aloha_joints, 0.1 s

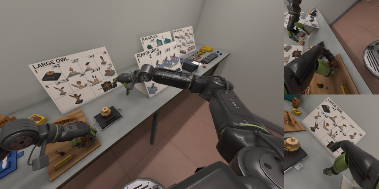R joints 78 43 -79 96 67 -40 18, 592 -90 102, 24 20 -95, 73 61 31, 78, tips 15 1 125, 24 93 126, 7 93 126, -10 41 65, -21 39 59. L joints 67 60 -75 127 82 -56 -5, 366 124 41, -1 0 -100, -35 94 0, 23, tips 15 -27 124, 24 -66 126, 6 -66 125, -10 -40 61, -21 -40 55. Torso joints 329. Base. Camera 100 -31 504, 68 -27 -68, -37 -93 0
[1.174, 1.050, -1.300, 2.223, 1.428, -0.984, -0.086, 0.24, 0.015, -0.027, 0.124, 0.024, -0.066, 0.126, 0.006, -0.066, 0.125, -0.010, -0.040, 0.061, -0.021, -0.040, 0.055, 1.360, 0.752, -1.374, 1.672, 1.165, -0.700, 0.317, 0.81, 0.015, 0.001, 0.125, 0.024, 0.093, 0.126, 0.007, 0.093, 0.126, -0.010, 0.041, 0.065, -0.021, 0.039, 0.059, 0.329, 0.000, 0.000, 0.000]

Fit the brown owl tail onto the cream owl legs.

[1.186, 1.051, -1.291, 2.227, 1.443, -0.996, -0.081, 0.09, 0.016, -0.040, 0.121, 0.023, -0.059, 0.124, 0.006, -0.061, 0.123, -0.010, -0.041, 0.058, -0.021, -0.040, 0.054, 1.360, 0.752, -1.374, 1.672, 1.165, -0.700, 0.317, 0.81, 0.015, 0.001, 0.125, 0.024, 0.094, 0.126, 0.007, 0.093, 0.126, -0.010, 0.041, 0.065, -0.021, 0.039, 0.059, 0.329, 0.000, 0.000, 0.000]
